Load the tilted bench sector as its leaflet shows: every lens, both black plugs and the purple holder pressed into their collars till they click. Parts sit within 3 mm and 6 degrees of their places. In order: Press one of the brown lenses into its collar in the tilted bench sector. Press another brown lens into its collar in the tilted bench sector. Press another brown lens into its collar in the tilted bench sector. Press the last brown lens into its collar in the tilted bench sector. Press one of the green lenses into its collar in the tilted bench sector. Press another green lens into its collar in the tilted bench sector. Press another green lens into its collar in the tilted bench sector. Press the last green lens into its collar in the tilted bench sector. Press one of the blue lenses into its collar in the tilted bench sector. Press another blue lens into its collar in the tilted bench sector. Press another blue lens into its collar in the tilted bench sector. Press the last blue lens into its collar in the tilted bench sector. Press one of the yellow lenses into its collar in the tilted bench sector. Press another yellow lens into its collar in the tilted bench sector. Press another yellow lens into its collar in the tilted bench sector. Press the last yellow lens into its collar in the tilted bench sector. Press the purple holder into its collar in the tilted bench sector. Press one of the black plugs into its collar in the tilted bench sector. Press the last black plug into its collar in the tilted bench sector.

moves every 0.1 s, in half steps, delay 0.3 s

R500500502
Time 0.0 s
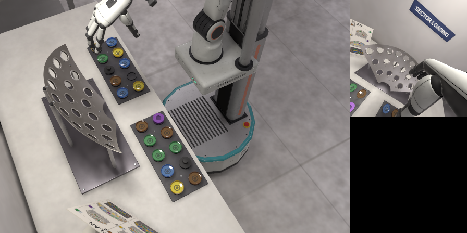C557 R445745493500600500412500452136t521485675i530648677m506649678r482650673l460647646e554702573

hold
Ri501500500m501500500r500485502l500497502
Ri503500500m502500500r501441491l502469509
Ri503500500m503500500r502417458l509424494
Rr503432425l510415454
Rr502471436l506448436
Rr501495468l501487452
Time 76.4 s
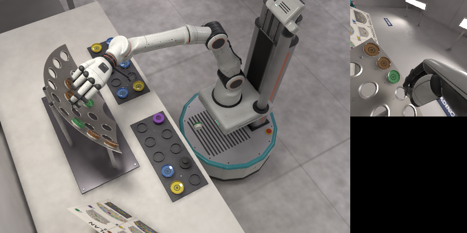C557 R409770440427542446512430430000t524565670i533579676m509574674r486560581l469559574e543782538

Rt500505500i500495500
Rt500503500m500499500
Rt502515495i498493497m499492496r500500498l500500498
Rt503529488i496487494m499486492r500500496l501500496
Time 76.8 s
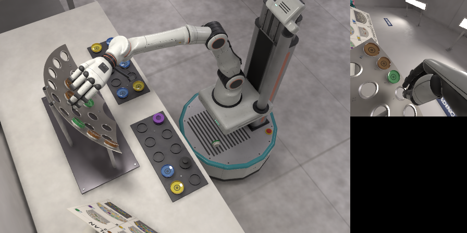C557 R409770440427542446512430430000t521556676i534578678m509575678r486557594l470556584e543782538

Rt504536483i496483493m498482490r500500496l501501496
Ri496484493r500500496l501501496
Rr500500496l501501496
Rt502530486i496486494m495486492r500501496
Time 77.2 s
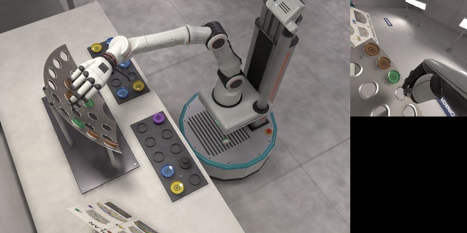C557 R409770440427542446512430430000t522562676i533574677m509572677r486557592l470556582e543782538

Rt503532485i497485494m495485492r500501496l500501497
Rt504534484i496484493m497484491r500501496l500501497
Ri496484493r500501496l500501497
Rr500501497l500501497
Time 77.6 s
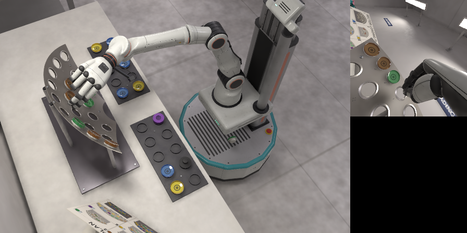C557 R409770440427542446512430430000t522562675i533573677m510572677r486557586l470557577e543782538

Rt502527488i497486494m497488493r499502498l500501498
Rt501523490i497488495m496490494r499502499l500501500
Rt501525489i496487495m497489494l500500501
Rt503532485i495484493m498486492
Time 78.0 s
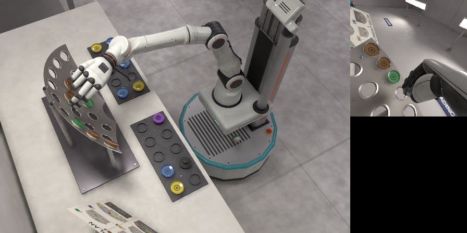C557 R409770440427542446512430430000t524563675i534574678m511571677r486559581l469559573e543782538

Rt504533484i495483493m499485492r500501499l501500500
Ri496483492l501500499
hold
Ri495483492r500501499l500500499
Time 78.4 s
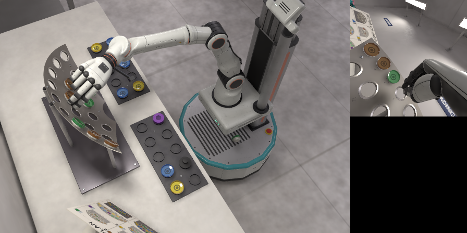C557 R409770440427542446512430430000t522564675i534574678m507570676r486560581l469559574e543782538

R507498505t504529486i495485493m501489493r500500499
R521500517502500500500t501508495i498499498m502504498r500499502l501499502
R540502532504500497500t500480501i500517501m502526503r500497509l501498505
R559506549506500497500t499462503i500530501m502535505r500497512l501497511
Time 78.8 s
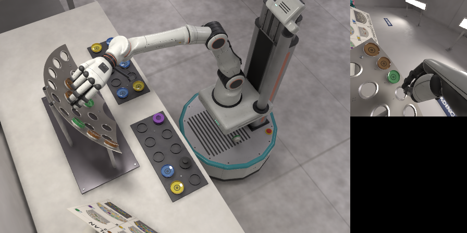C557 R409770440427542446512430430000t522566675i535574678m506567675r486561580l469559572e543782538

R569512561507500495500t499465505i500522501m501532504
R571514571509500494500t499475501i499518499m502519500r500498504
R568518576511500494500i499508499r500500502l500500502
R563522581511500492500
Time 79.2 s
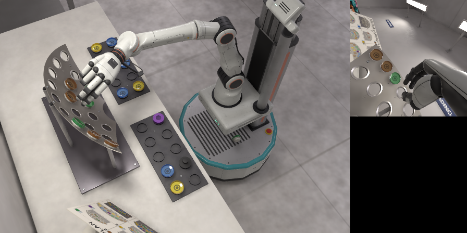C557 R418772448427544447512432428035t522540676i535598679m507596678r486558590l470556581e552778542

R557526586511500492500t500498500
R551528587511500492500
R548530587511498492500l501500500
R544530590513498492500
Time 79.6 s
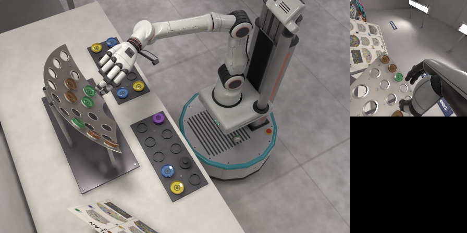C557 R433776465428548450509436424064t521524676i534609678m509609678r486557593l469556584e570775548

R538532591513500492500
R534532592511500492500
R530534594511500492500
R528536595511500492500
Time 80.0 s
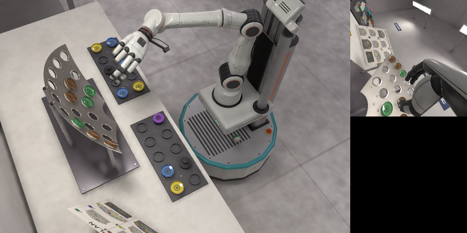C557 R444784487430554454508441420064t521524677i534609678m509609678r486557593l470556584e585776550

R524538593510500490500
R520538594512500490500
R517538597513500492500
R515540597511502492500
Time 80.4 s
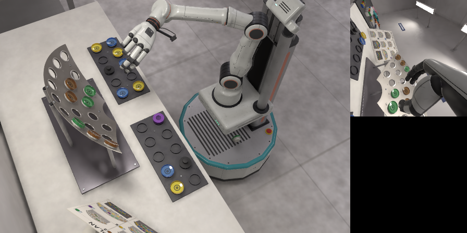C557 R450791505432559456506445417064t521524677i534609678m509609678r486557593l470556584e589777548

R512540593511502492500
R512538591511500492500
R509536586511500492500
R506530570509500492500
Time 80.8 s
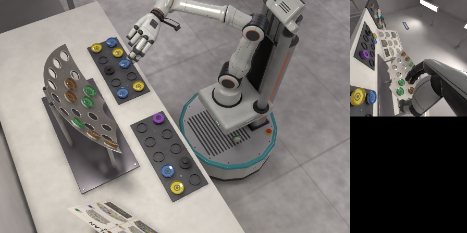C557 R455801529434564462503451413064t521524677i534609678m509609678r486557593l470556584e587777544

R502520546
R500510524
hold
hold
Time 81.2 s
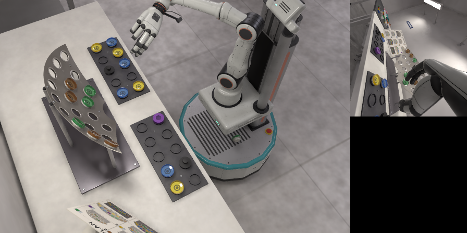C557 R456807544436568464502455411064t521524677i534609678m509609678r486557593l470556584e581776545

hold
hold
R500500500502500500500
R500500498
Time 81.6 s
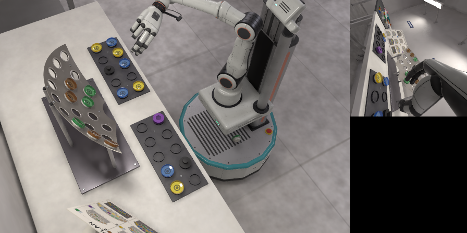C557 R456807545437569465502456410064t521524677i534609678m509609678r486557593l470556584e580776545

hold
hold
R503504473499494492500
R509510444499488484500
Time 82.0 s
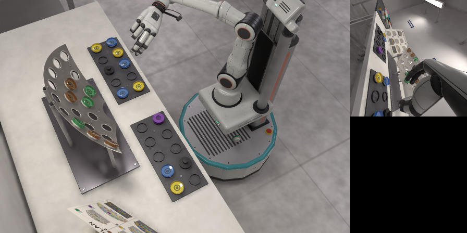C557 R456807544437569465502457410064t521524677i534609678m509609678r486557593l470556584e580776545

R515514422502482477500
R521514409501478473500
R526514404503478471500
R530514403505478471500
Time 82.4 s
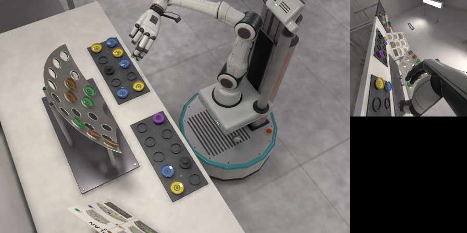C557 R458810534448576461504457410064t521524677i534609678m509609678r486557593l470556584e580776547

R536514404505478471500
R543516405507478470500
R547514407509478472500
R551512408511478472500
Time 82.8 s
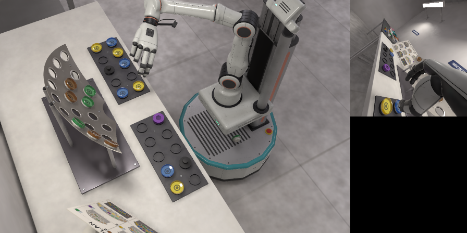C557 R466814512473587459510460409064t521524677i534609678m509609678r486557593l470556584e577775549

R556512411516480473500
R562512412518482473500
R567510415518482475500
R571510417520482476500
